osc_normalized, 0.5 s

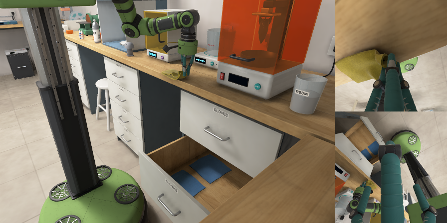R 411 52 1271, 0 0 -100, 0 -100 0, 102. L 201 474 891, -8 1 -100, 100 -3 -8, 10. Camera 900 -177 1196, -70 54 -47, 62 78 -1

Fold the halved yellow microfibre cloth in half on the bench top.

[0.000, 0.000, 0.000, 0.000, 0.000, 0.000, -1.00, -0.315, 0.015, 0.200, 0.012, -0.533, -0.017, 0.89]
